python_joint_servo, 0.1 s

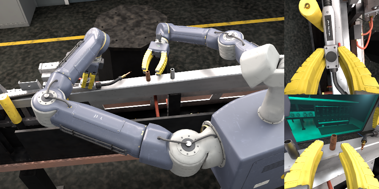R joints 84 -5 -103 35 -52 123 -145, 577 158 1098, -76 60 -24, 62 78 -4, 44. L joints 100 55 -97 98 -146 125 73, 610 451 1102, 8 34 -94, 97 -26 -1, 31. Camera -341 451 2008, 65 -17 -74, -32 -95 -6
right.servo_j([1.473, -0.080, -1.806, 0.607, -0.902, 2.147, -2.536])
right.gripper.move(0.044)
left.servo_j([1.746, 0.959, -1.691, 1.718, -2.545, 2.178, 1.269])
left.gripper.move(0.031)

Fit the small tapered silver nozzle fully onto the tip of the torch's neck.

right.servo_j([1.478, -0.041, -1.818, 0.603, -0.944, 2.233, -2.609])
left.servo_j([1.744, 0.960, -1.691, 1.718, -2.546, 2.178, 1.271])
left.gripper.move(0.003)
